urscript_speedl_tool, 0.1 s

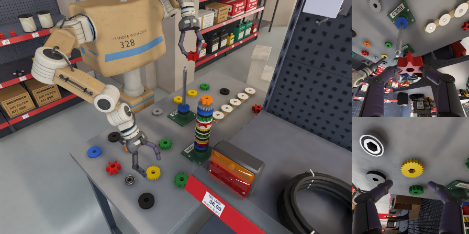R -89 697 537, 43 87 -25, 50 0 87, 74, tips 0 -46 146, 0 45 147. L 74 413 917, 13 87 -47, 97 -1 26, 29, tips 0 23 146, 0 -23 146. Base. Camera 754, 0 65 76, 100 -1 0

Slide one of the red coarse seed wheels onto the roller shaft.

speedl(in_tool([0.000, 0.000, 0.000, 0.00, 0.00, 0.00]), a=5) # right
rq_move(106) # right
set_thumb([0.000, 0.000, 0.000]) # right
set_index([0.000, 0.000, 0.000]) # right
speedl(in_tool([-0.028, -0.096, 0.047, 0.00, 0.00, 0.00]), a=5) # left
rq_move(226) # left
set_thumb([0.000, 0.000, 0.000]) # left
set_index([0.000, 0.000, 0.000]) # left
set_base([0.000, 0.000, 0.00])
